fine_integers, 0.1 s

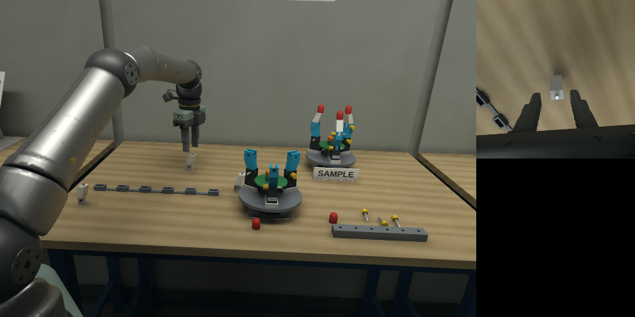R 617 376 89, 1 0 -100, 93 36 1, 40. Base. Camera 19 -498 465, 63 68 -37, 74 -67 3
61687,37551,8945,17727,25892,62,3970,0,0,0

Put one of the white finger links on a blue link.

61771,37624,7645,17783,25974,-52,3970,0,-1,0
